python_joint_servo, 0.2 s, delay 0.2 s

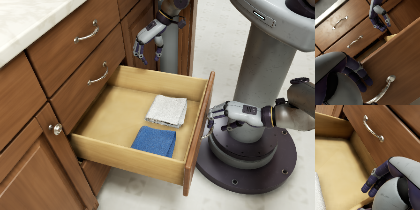R joints -8 77 124 21 -60 -20, 422 -128 548, 0 0 -100, 100 8 0, 30, tips 16 28 137, 25 74 138, 6 75 137, -14 76 134. L joints 67 94 130 -67 -67 -70, 258 185 462, 42 -27 -86, -72 48 -50, 32, tips 16 -29 137, 25 -79 138, 6 -75 138, -15 -82 134. Camera 559 676 1097, -14 -70 -70, -97 23 -4
right.servo_j([-0.141, 1.352, 2.167, 0.373, -1.041, -0.353])
right.gripper.move(0.030)
right.move_thumb(0.016, 0.028, 0.137)
right.move_index(0.025, 0.074, 0.138)
right.move_middle(0.006, 0.075, 0.137)
right.move_ring(-0.014, 0.076, 0.134)
left.servo_j([1.174, 1.644, 2.271, -1.165, -1.162, -1.215])
left.gripper.move(0.032)
left.move_thumb(0.016, -0.029, 0.137)
left.move_index(0.025, -0.079, 0.138)
left.move_middle(0.006, -0.075, 0.138)
left.move_ring(-0.015, -0.082, 0.134)

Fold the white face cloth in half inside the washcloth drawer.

right.servo_j([-0.156, 1.386, 2.228, 0.305, -1.110, -0.348])
right.move_thumb(0.017, 0.028, 0.137)
right.move_index(0.024, 0.074, 0.138)
right.move_middle(0.005, 0.075, 0.138)
right.move_ring(-0.014, 0.075, 0.134)
left.servo_j([0.965, 1.426, 2.402, -1.012, -1.032, -1.186])
left.gripper.move(0.030)
left.move_index(0.025, -0.075, 0.138)
left.move_middle(0.005, -0.075, 0.138)
left.move_ring(-0.014, -0.076, 0.134)
